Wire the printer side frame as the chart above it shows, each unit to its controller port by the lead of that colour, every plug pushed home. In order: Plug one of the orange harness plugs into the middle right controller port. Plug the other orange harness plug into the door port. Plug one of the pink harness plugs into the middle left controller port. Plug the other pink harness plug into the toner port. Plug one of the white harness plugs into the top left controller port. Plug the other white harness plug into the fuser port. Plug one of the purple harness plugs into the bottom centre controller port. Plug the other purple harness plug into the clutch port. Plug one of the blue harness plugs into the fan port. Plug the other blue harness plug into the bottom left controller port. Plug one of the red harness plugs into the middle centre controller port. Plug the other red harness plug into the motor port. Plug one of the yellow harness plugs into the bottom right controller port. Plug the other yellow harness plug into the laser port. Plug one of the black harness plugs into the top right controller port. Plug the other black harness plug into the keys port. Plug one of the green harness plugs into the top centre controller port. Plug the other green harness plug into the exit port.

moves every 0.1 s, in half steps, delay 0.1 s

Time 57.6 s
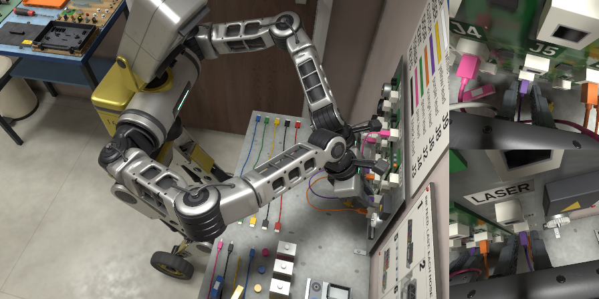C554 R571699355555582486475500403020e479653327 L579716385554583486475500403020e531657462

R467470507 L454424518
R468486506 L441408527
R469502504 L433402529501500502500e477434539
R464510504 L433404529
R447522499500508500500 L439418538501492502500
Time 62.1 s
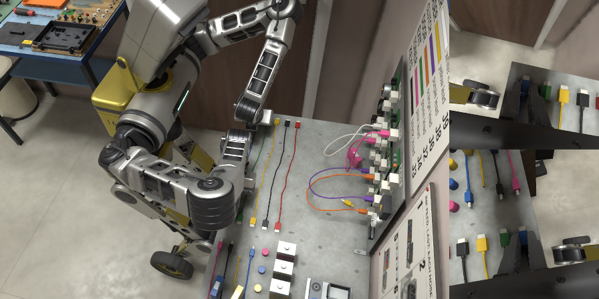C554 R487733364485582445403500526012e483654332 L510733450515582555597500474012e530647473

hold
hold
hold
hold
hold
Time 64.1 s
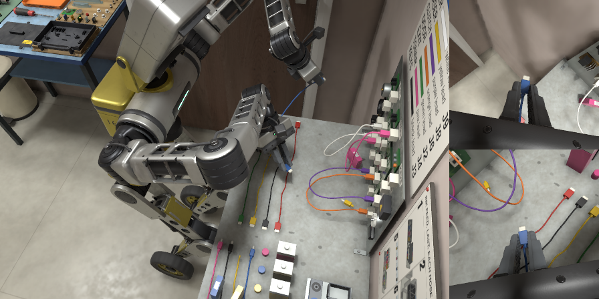C554 R529715392538582457426500433012e490646350 L559696454554582518531500405012e517641514

R597504587500440500500 L586470477502560499500e498516518
R595506579500442500500 L577486471500558500500e504516507
R596504545502454499500 L559526459499546498500
R601504505502468499500 L541564449499532498500
R597502470502484499500 L519580452500516500500
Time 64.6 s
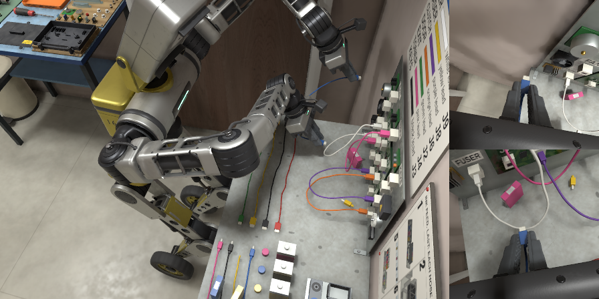C554 R555715411554582481468499405012e495652359 L580691447557582490482500402012e518646518

R587500450 L504576462
R571498451 L497560471
R553500461 L499542479
R529502479 L500522488
hold
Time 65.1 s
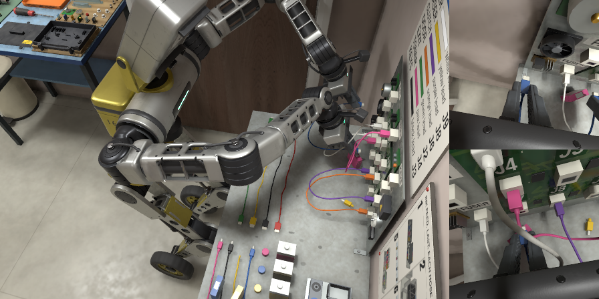C554 R576715402555582485475500403012e497659358 L583708438556582486475500403012e524652512

hold
R499500498
hold
hold
hold
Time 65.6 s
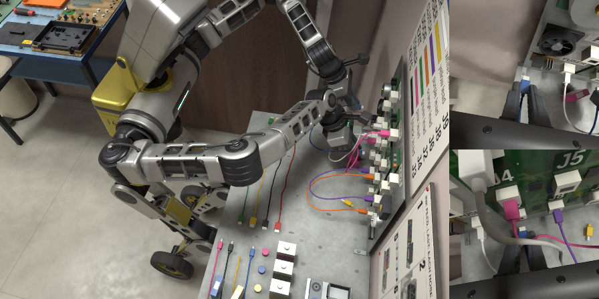C554 R578715401555582485474500403012e497659358 L583709437556582486475500403012e525652511

hold
hold
hold
R512500497
R523502495
R524502496
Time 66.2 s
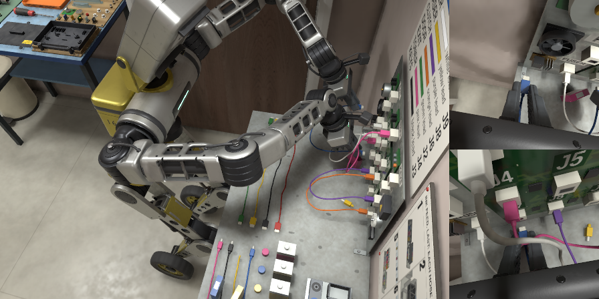C554 R578715400555582485474500403012e497659359 L583709437556582486475500403012e525652511

R518502495
R516500495
R517500494
R520500494
R520500494
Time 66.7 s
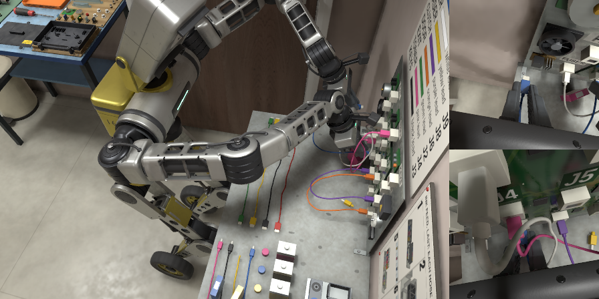C554 R582716400555582485475500403012e498661361 L582709437556582486475500403012e525652511

R517500494
hold
R517502494
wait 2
R508502497
R499502498501498497515
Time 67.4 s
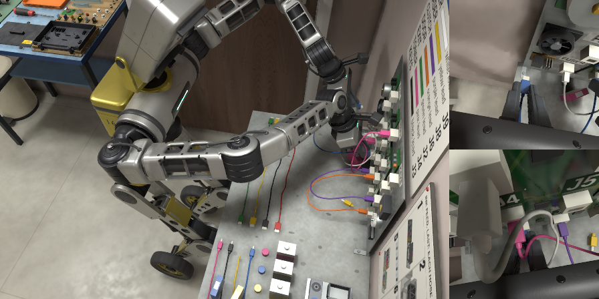C554 R583716400554583485474500403012e498662362 L582709437556582486475500403012e525652511

R497502499501498497510
hold
hold
R497496499
R485480503
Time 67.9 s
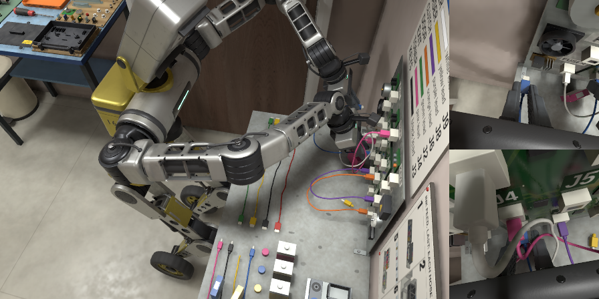C554 R583716400556582486475500403022e498661360 L583709437556582486475500403012e525652511

R467466512 L503494501
R443468530 L503480501
R421482544 L506468501
R412490545 L507468503e494484499
R416492529 L506474498e495484496
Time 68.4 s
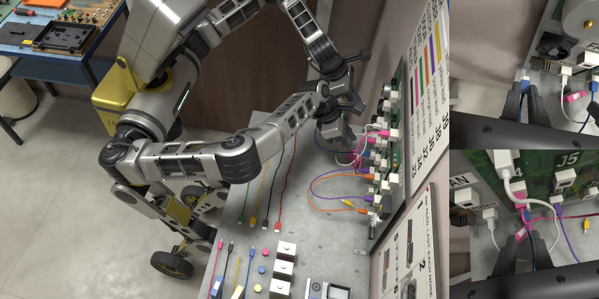C554 R571710405556582486475500403022e495654358 L583705437556582486475500403012e524651511

R429492479e475468459 L501482476
R446494435 L497490452
R465494428501502502500 L492492429
R479496449 L490494418
R489496476 L489496428
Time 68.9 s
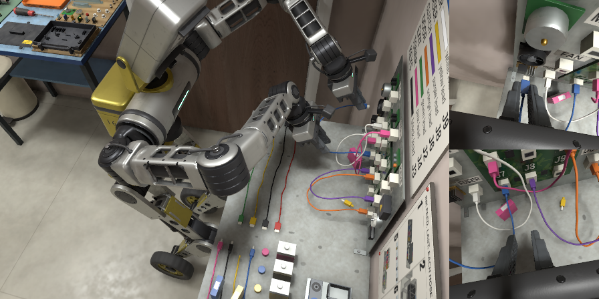C554 R554708399556581486475501403022e489647346 L583701428556582486475500403012e526647503

R496498491 L493496445
L496498472
L499500491
hold
hold
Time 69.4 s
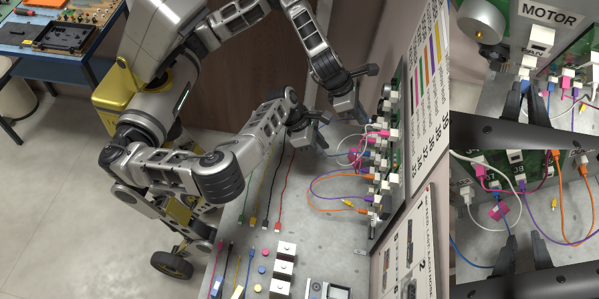C554 R553707396556582486475500403022e487647343 L581700417556582486475500403012e528646493

hold
L511500498
L519498497
L521498496
L517498496
L514500496
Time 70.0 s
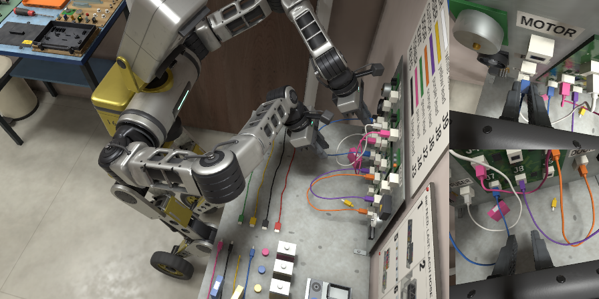C554 R553707396556582486475500403022e487647343 L585700416556582486475500403012e529647491

L516500495
L518500495
L518500495
L515500497
L517500496
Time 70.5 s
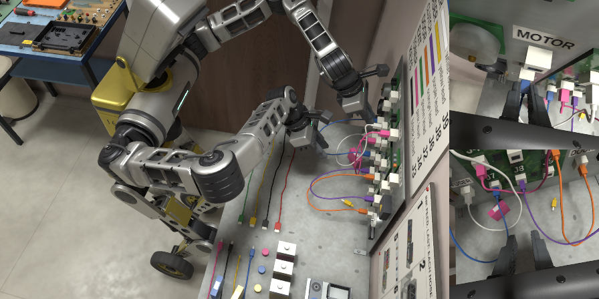C554 R553707396556582486475500403022e487647343 L587700416555582486475500403012e529647489

hold
hold
L508500497
L500500500498500497515
L500498500499502498510
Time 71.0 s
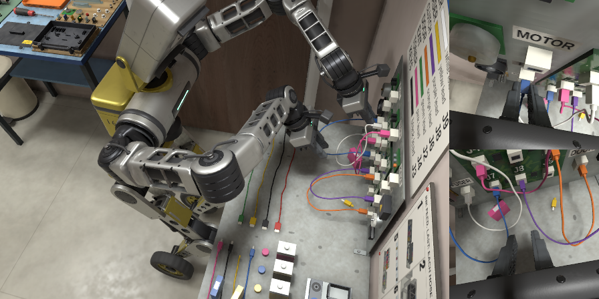C554 R553707396556582486475500403022e487647343 L587700415555582486475500403012e529647489

hold
L500500500499500498500
L496498501
L483478504
R495498496500502500500 L471460510500498500500e484472515
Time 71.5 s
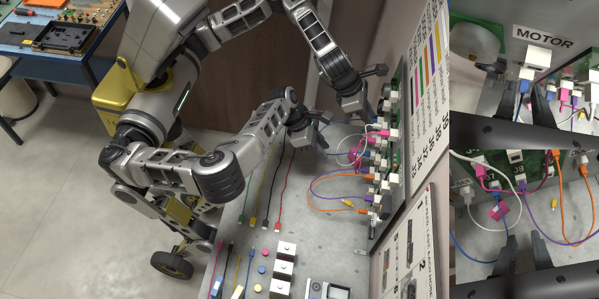C554 R553707396556582486475500403022e487647343 L586700415555582485474500403022e529647490

R479492478500514500500 L459468529500486500500
R463488457500528500504 L455490548500472500504
R455500439500542500500 L459516558500458500500
R452518426500552500500 L466534558501448502500
R451528422500556500500 L468542557501446502500
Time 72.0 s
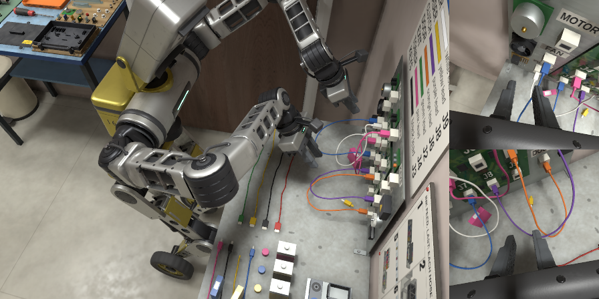C554 R546706388552582476457501410026e484645339 L576695425558582495493500400026e525641496

R450528423499556503500 L463542553500446500500
R449528429499556503500 L457542547500446500500
R451526436500556500503e492502488 L454542540501444502503e505496475
R456524443500556500500 L451540532501444502500
R460518450500556500495 L450534526500446500495
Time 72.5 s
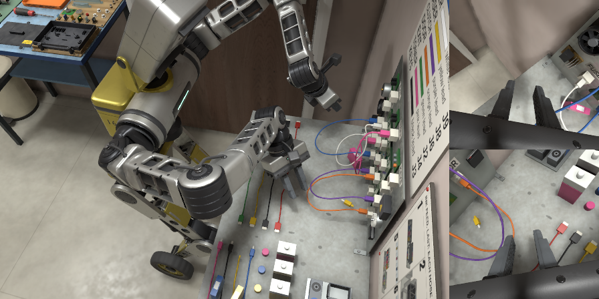C554 R533713368533582453418500443029e481646334 L566706438552582524542500409029e526641493

R465516458498556501500 L451532520500446500500
R469514463498554501500 L452528515500446500500
R473514473500554500500 L449526507500446500500
R476514478500554500500 L446526502500446500500
R479514483501552502500 L446526495500448500500
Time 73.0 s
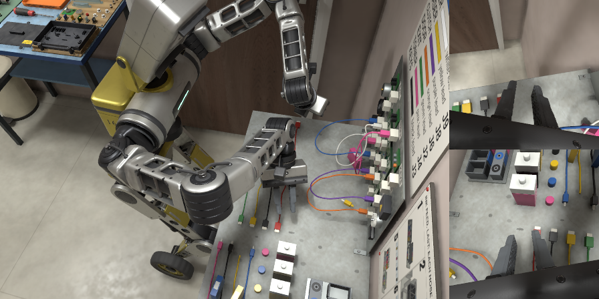C554 R523718357503582443400501496024e482649333 L551715443532582548583500444024e528643485

R482514488501546502500 L451528491500454500500
R487522494500534500500 L464532492500468500500e506514472
R492526498499520498500 L480534494500480500500e506514480
R496520501 L492522498e504510488
hold
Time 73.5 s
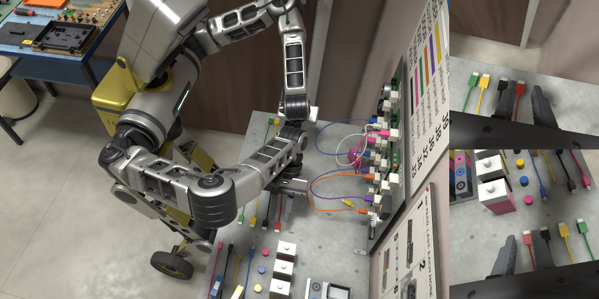C554 R519723355485582445404500527024e484653333 L542723441516582555596499473024e530648477

L500502500
hold
L500500500
hold
R500506500 L500506500
R500518500 L500522500500498500500
R500534500501498502500 L498536501
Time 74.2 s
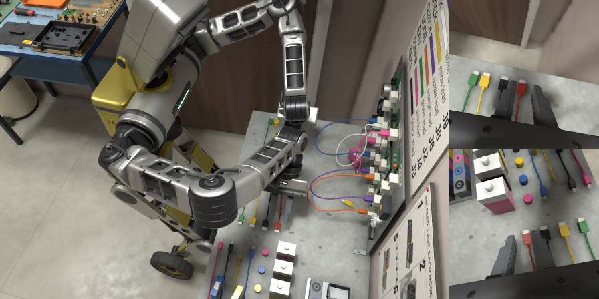C554 R519724355485582445404501527024e484654333 L542724441516582555596499473024e531648476

R497542499 L499542503500498500500
R497538499500498500500 L501538502
R497526499 L500526500500498500500
R500512500 L500512500
L500504500
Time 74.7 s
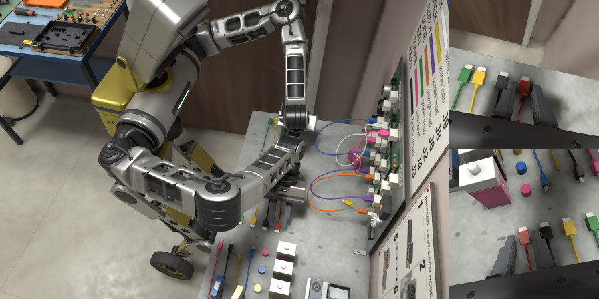C554 R519732355485582445403500525024e486658333 L542733442515582556597500474024e532654474

R500502500
R500500500500500500476 L500500500500500500475
hold
R500500500
hold
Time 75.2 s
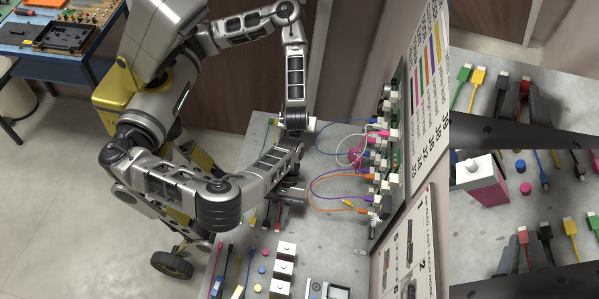C554 R519733355486582445403500525015e486659333 L542733442515582556597500475015e532654474

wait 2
R500472500 L500472500
R504444499500496500500e487464499 L506440501500504500500
R516432499500476500500e483454499 L529414500500524500500
R533436500500454500500 L552406499501544502500
R542438506500444500500 L561400491500556500500
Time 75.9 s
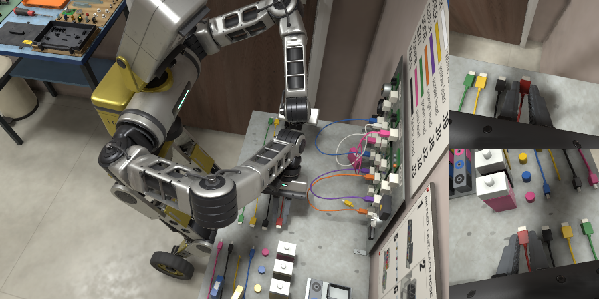C554 R520724355490582444402500518015e484653333 L544723442519582554595500468015e530648477

R544440512498444501500 L561400484500558500500
R546444520498444501500 L558404479502558499500
R552446528500442500500 L557410477502558499500e476466525
R556448538500442500500 L554418477502558499500e478472529
R557452544502442499500 L550424474500558500500e484482530
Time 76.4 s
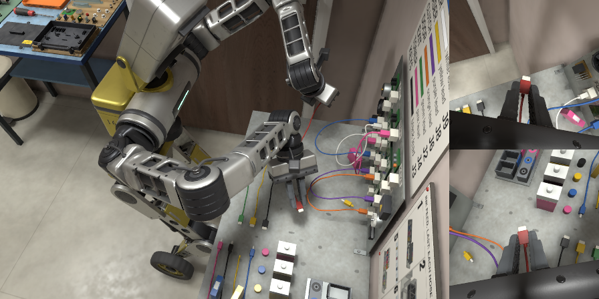C554 R533709359519582446406499467015e480645333 L560697437543582538566500425015e525637486

R562458550502442499500 L548434475500558500500
R563464557500442500500 L546444475500558500500
R564466565499442498500 L541456475499558498500
R564468573499442498500 L535464477499558498500
R565472574500444500500 L529470474500558500500
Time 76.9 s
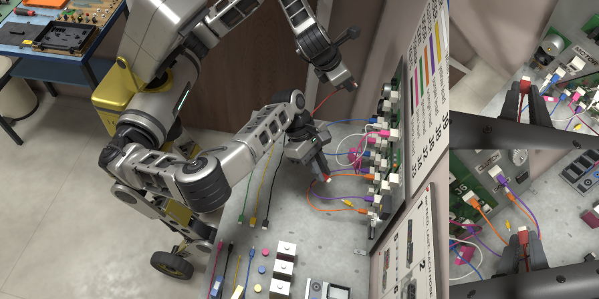C554 R549697373544582463436500423015e481643337 L572680431557582511519500402015e522636494

R566482572500446500500 L528478470500556500500
R572506551502458499500 L529502460500542500500
R575528527502472499500 L528528455500528500500
R564538503502486499500 L522540457
R545538492 L515538469
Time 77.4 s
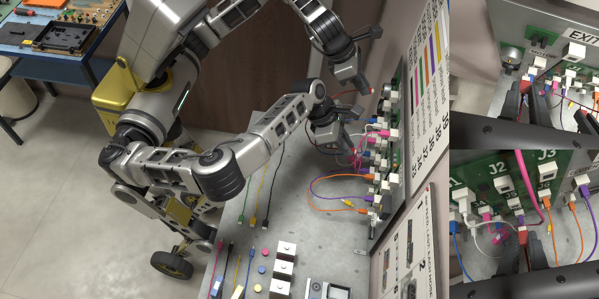C554 R568696388555582484472500404015e488648344 L580678421556582486476500403015e525640496

R523524492 L508522483
hold
hold
hold
hold
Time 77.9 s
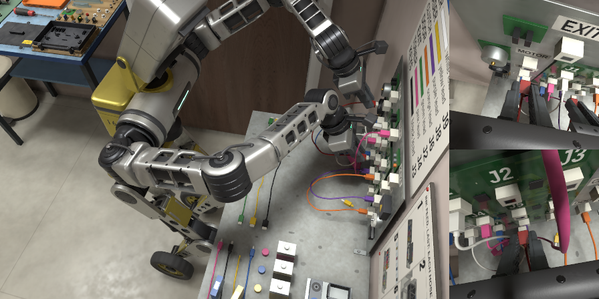C554 R574701387555582486474500403015e491652346 L582683417556582485475500403015e527642493

R509498496 L508500497
R520498494 L517500494501502497500
R521498496 L519500492
R516500495 L516500495
R514500496499500498500 L514500496e501496490
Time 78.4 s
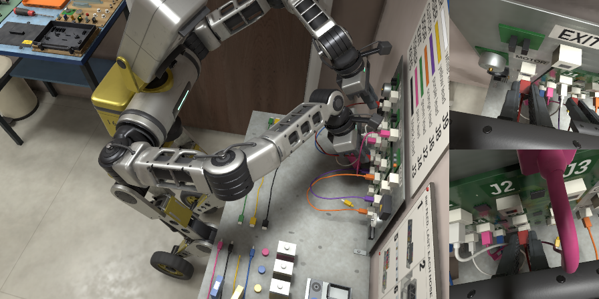C554 R576701386555582486474500403015e491653347 L584683416556581485474500403015e527643491

R516500495 L516500495
R517500494 L517500494
R519500492499500498500 L518500495499500498500
R517500494 L516500495
R514500493 L516500495
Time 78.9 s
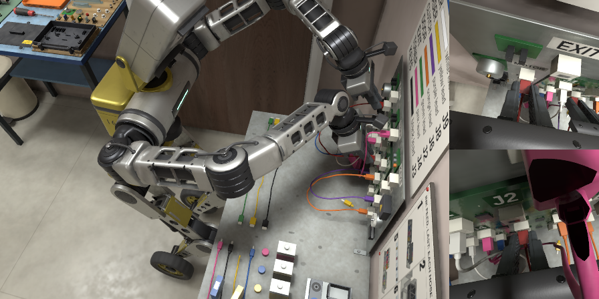C554 R579701386555582485475500403015e493654349 L587683415556582486474501403015e527643489

hold
hold
R508500495 L508500495
R502500496499500496514 L502500496498500497514
R502500496501500497510 L502500496498500497510
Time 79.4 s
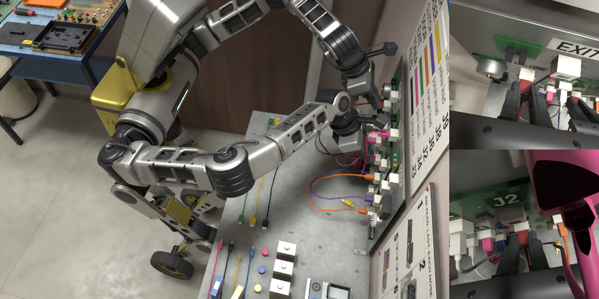C554 R579701385555582485475499403016e493654349 L587683415555582486475501403015e527643489

hold
hold
R497496502 L497498502
R483478504 L486482504
R467456507 L474464508
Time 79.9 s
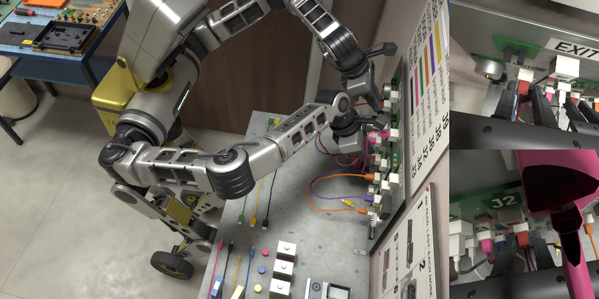C554 R579700385555582485475500403025e492653348 L587683415556581486475500403025e527643489

R442434514e470448484 L473464506
R423426517500502500500e462442479 L477480505500498500500
R411442506500512500500 L473500510500490500500
R408468491500524500500 L463516520500478500500
R410504468501538502500 L447534532501462502500
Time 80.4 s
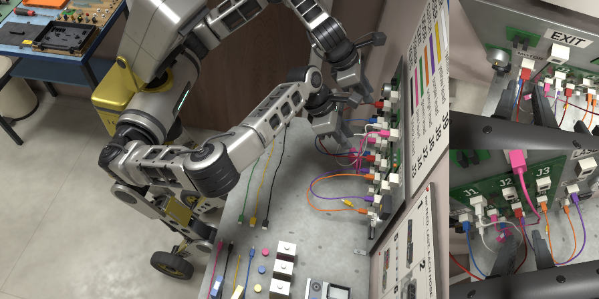C554 R561685388555581482469500405025e484642343 L579678418557581488480500402025e525639492

R415532450499550503500 L436544544501448502500
R417550442499558503500 L427548550500444500500e488482500
R417554447500558500500 L423550550500444500500
R417554449500558500500 L422550549500444500500
R416554452501558502500 L423552543499442503500
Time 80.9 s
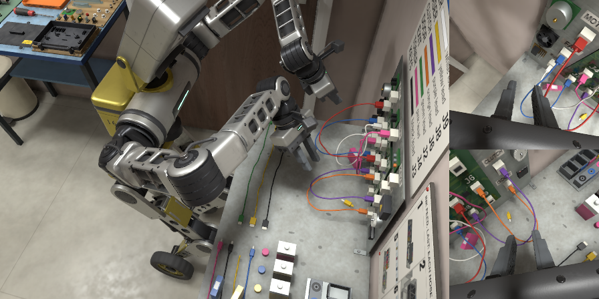C554 R540693377543582462434500425025e478638337 L563689428557581512521500402025e522636493

R421552456499558503500e497504492 L426554541499442503500
R426550460499558503500e499504496 L429556537501442502500
R431548464498558501500 L433556529501444502500
R435548466500556500500 L438554522500444500500e510508460
R438548471500556500500 L439556513498444501500e510512457
